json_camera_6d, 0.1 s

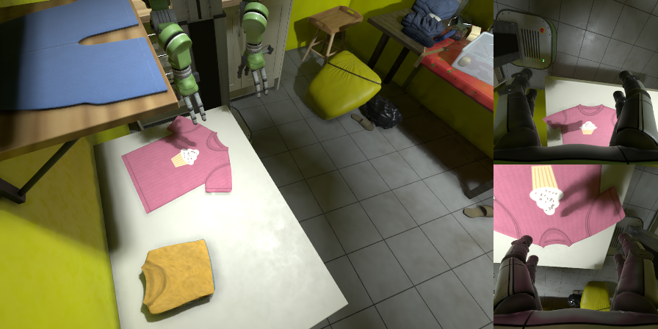R -215 -219 880, -2 54 84, -53 -72 45, 126, tips 18 -74 147, 18 74 147, -18 74 147, -18 -74 147. L 23 -340 964, -2 55 84, 53 71 -46, 126, tips 18 74 147, 18 -74 147, -18 -74 147, -18 74 147. Base. Camera 792, 2 -55 -84
{"right": {"position": [-0.215, -0.219, 0.880], "rotation": [-0.846, 0.437, -0.306, -0.533, -0.717, 0.449], "gripper": 0.126, "thumb": [0.018, -0.074, 0.147], "index": [0.018, 0.074, 0.147], "middle": [-0.018, 0.074, 0.147], "ring": [-0.018, -0.074, 0.147]}, "left": {"position": [0.023, -0.340, 0.964], "rotation": [0.846, -0.438, 0.304, 0.533, 0.713, -0.455], "gripper": 0.126, "thumb": [0.018, 0.074, 0.147], "index": [0.018, -0.074, 0.147], "middle": [-0.018, -0.074, 0.147], "ring": [-0.018, 0.074, 0.147]}, "base": [0.000, 0.000, 0.000]}

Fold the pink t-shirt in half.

{"right": {"position": [-0.215, -0.219, 0.880], "rotation": [-0.846, 0.437, -0.307, -0.533, -0.717, 0.449], "gripper": 0.126, "thumb": [0.018, -0.074, 0.147], "index": [0.018, 0.074, 0.147], "middle": [-0.018, 0.074, 0.147], "ring": [-0.018, -0.074, 0.147]}, "left": {"position": [0.022, -0.340, 0.964], "rotation": [0.846, -0.438, 0.305, 0.533, 0.713, -0.455], "gripper": 0.126, "thumb": [0.018, 0.074, 0.147], "index": [0.018, -0.074, 0.147], "middle": [-0.018, -0.074, 0.147], "ring": [-0.018, 0.074, 0.147]}, "base": [0.000, -0.055, 0.000]}
